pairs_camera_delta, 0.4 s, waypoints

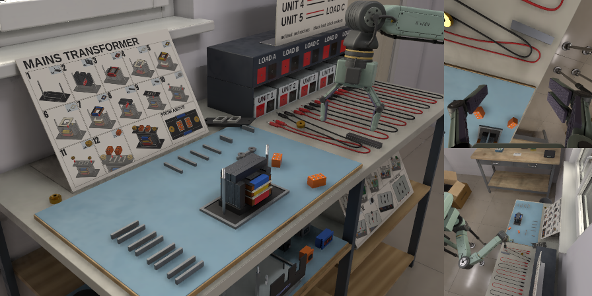R 303 -62 1087, -7 95 31, 90 19 -39, 107. Base. Camera 512, 0 -90 -44

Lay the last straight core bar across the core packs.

position x=+66 y=+4 z=+80 rotation rx=-8.1 ry=+15.1 rz=+13.8 | base forward=+0 left=+0 turn_left=+0.0
